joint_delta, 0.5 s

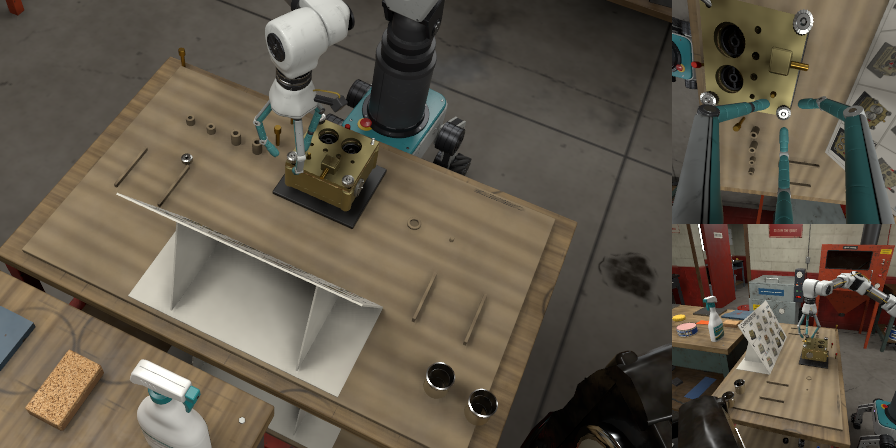R joints 134 9 -102 80 119 -88 82, 672 59 126, 0 0 -100, 97 -25 0, 50, tips 0 -32 199, 27 16 199, -27 16 199. Torso joints 156. Base. Camera 1451 535 1250, -51 -24 -83, -51 86 7

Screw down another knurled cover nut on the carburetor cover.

R469494540476462467182501t500500500i500500500m500500500 B500500500
